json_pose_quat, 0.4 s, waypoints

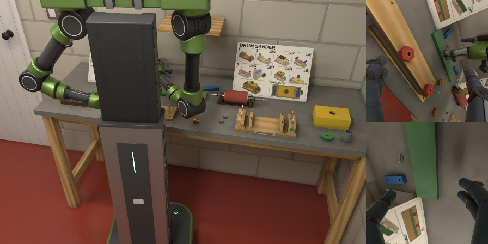R 499 -36 105, 42 -6 -91, -90 14 -42, 104, tips 0 -62 145, 12 60 147, -12 60 146. L 277 69 147, 78 -19 -60, 42 -55 72, 126, tips 0 75 146, 12 -74 147, -12 -74 146. Base. Camera -1235 -275 1102, 80 5 -59, 6 -100 -1
{"right": {"position": [0.499, -0.036, 0.105], "rotation": [0.141, -0.635, 0.741, -0.165], "gripper": 0.104, "thumb": [0.000, -0.062, 0.145], "index": [0.012, 0.060, 0.147], "middle": [-0.012, 0.060, 0.146]}, "left": {"position": [0.277, 0.069, 0.147], "rotation": [0.281, 0.810, 0.380, 0.348], "gripper": 0.126, "thumb": [0.000, 0.075, 0.146], "index": [0.012, -0.074, 0.147], "middle": [-0.012, -0.074, 0.146]}, "base": [0.000, 0.000, 0.000]}

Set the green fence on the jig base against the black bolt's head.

{"right": {"position": [0.500, -0.035, 0.191], "rotation": [0.140, -0.635, 0.741, -0.165], "index": [0.012, 0.060, 0.146]}, "left": {"position": [0.278, 0.071, 0.233], "rotation": [0.281, 0.810, 0.380, 0.347]}, "base": [0.000, 0.000, -0.001]}
